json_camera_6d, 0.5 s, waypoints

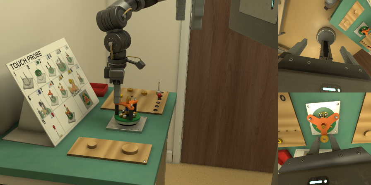R -80 20 1394, -3 94 35, -1 35 -94, 32. L 110 -166 871, -3 94 34, -18 -34 92, 110. Camera 592, 3 -94 -34
{"right": {"position": [-0.080, 0.020, 1.394], "rotation": [0.999, 0.032, -0.001, -0.012, 0.346, -0.938], "gripper": 0.032}, "left": {"position": [0.110, -0.166, 0.871], "rotation": [-0.983, 0.037, -0.182, -0.184, -0.343, 0.921], "gripper": 0.110}}

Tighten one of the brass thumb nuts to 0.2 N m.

{"right": {"position": [-0.080, 0.019, 1.393], "rotation": [0.426, -0.299, 0.854, 0.904, 0.173, -0.390], "gripper": 0.032}, "left": {"position": [0.110, -0.166, 0.871], "rotation": [-0.983, 0.037, -0.182, -0.183, -0.343, 0.921], "gripper": 0.110}}
